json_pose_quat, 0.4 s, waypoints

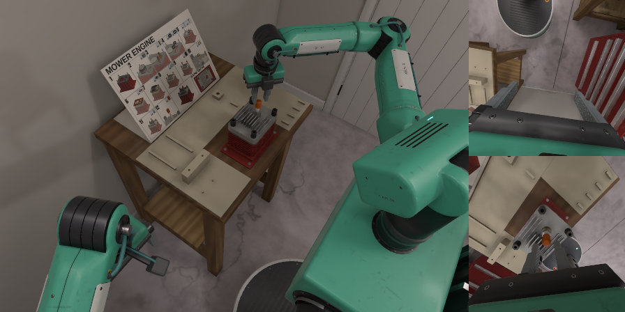R 505 -320 218, 0 0 -100, -64 -77 0, 28. L 420 298 329, 0 0 -100, 0 100 0, 110. Base. Camera 181 337 971, 29 -47 -83, -82 -58 4
{"right": {"position": [0.505, -0.320, 0.218], "rotation": [0.000, -0.941, 0.338, -0.002], "gripper": 0.028}, "left": {"position": [0.420, 0.298, 0.329], "rotation": [0.001, 0.000, -1.000, 0.000], "gripper": 0.110}, "base": [0.000, 0.000, 0.000]}

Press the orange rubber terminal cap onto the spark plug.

{"right": {"position": [0.447, -0.337, 0.265], "gripper": 0.070}, "left": {"rotation": [0.000, 0.000, -1.000, 0.000]}}
